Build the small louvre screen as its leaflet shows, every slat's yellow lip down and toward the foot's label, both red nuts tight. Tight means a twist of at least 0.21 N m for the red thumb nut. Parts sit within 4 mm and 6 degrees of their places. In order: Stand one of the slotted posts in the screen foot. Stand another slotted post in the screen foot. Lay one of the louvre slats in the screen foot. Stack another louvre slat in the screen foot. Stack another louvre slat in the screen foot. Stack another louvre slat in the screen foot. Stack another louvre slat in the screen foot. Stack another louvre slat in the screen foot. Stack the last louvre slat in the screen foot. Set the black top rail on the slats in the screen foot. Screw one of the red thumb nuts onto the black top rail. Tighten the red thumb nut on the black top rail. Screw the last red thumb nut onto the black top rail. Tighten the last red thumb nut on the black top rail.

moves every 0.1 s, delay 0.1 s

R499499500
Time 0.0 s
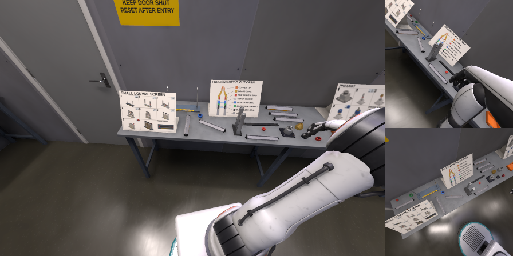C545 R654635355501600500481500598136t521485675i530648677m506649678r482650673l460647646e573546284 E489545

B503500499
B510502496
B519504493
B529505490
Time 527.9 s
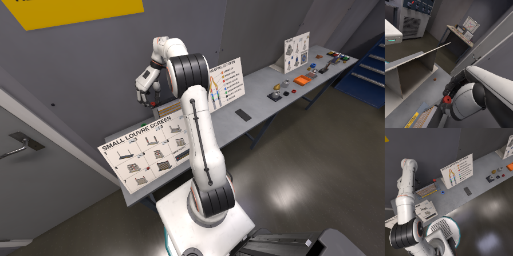C552 R441637403499600500425499434021t521545677i534585679m509590678r486557594l470555584e496553333 E466552

Rt501515496i499495497m499492497r500500496l501500496
Rr500500496l501501496
Ri499494499r500500496l501501496
Rr500500496l501501496
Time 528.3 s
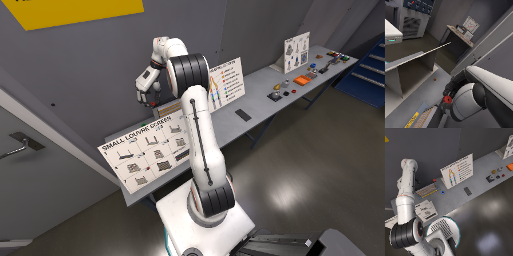C552 R441637403499600500425499434018t521547676i534585678m508588678r486557589l470556580e496553333 E466552

Rt501514496m500493497r500500496
Rm500492497r499501496l500501497
Rt502515496r499501496l500501497
Ri499494498r500501496l500501497
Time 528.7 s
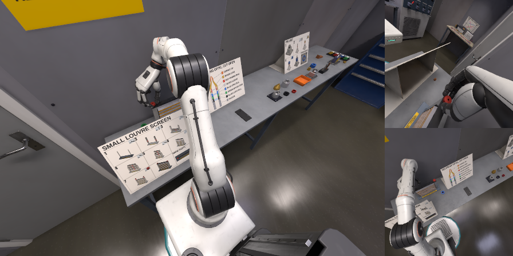C552 R441637403499600500425499434018t521547677i534584678m509588678r486558584l470557575e496553333 E466552

Rt502516496r500501497l500501497
R500499499500502500500r500502498
R500499500500504500500r499502498l500501499
R501499499500508500500t501517495i498493498m500491497
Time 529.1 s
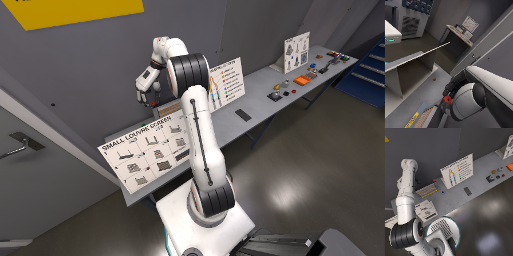C552 R441637403499600500423499436018t522547677i534584678m509588678r486560580l469559572e496553333 E466552

R501499499501513500500r499502499
R500499499501519500500
R500499499500522500500t502518494i498492497r500501499
R501499499501524501500
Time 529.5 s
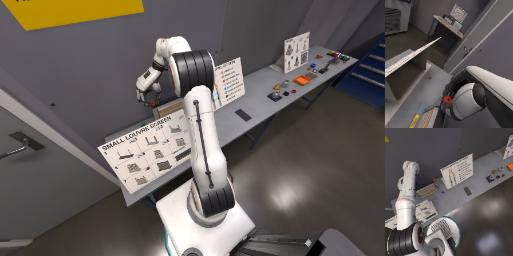C552 R441637403500600500409500459018t521547677i534584678m509588678r485561580l469559572e499548327 E466552

R501499499501525501500
R501499498501525500500
R501499499501524500500
R501499499502525500500
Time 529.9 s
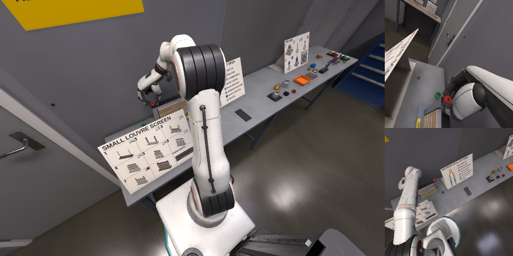C552 R441637403500600499400500492018t522548676i533585678m509588678r486561579l469559572e502542319 E466552

R501499499502525500500
R500499499502524500500t500517495i499491497
R500499499501524500500
R500499499501525500500
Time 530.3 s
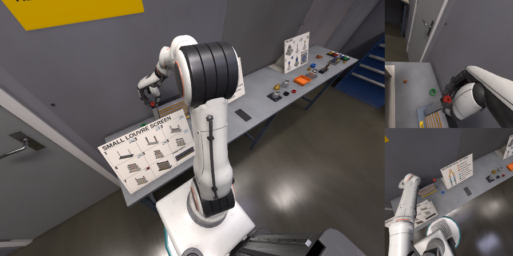C552 R441637404500600500406500534018t522547677i534584678m509588678r486561579l469559572e505536306 E466552

R500499499501524500500
R500499499501524500500
R500499500501524499500
R500498500501522499500
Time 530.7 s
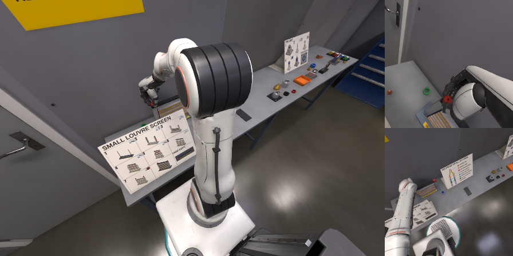C552 R441637404500600500422500563017t522547677i534584678m509588678r486561579l469559572e506534299 E466552

R500498500501519499500
R501498500501515500500
R501498500501509500500
R501498500501505500500
